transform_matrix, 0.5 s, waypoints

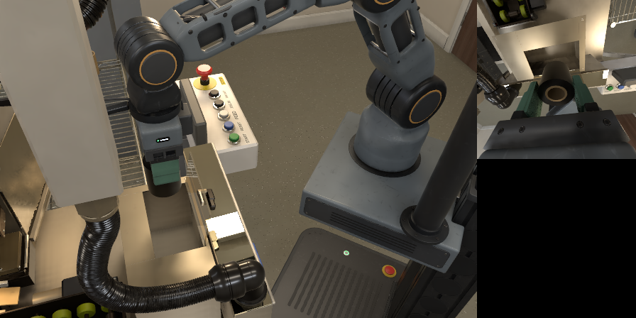R 346 416 1104, 1 2 -100, 71 -71 0, 53. Camera 25 780 1583, 32 -63 -71, -88 -47 1
matrix: 0.706 0.709 0.012 0.346 0.708 -0.706 0.018 0.416 0.021 -0.004 -1.000 1.104; gripper: 0.053

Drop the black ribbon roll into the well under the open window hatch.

matrix: 0.706 0.709 0.013 0.344 0.708 -0.706 0.018 0.415 0.022 -0.004 -1.000 1.021; gripper: 0.043
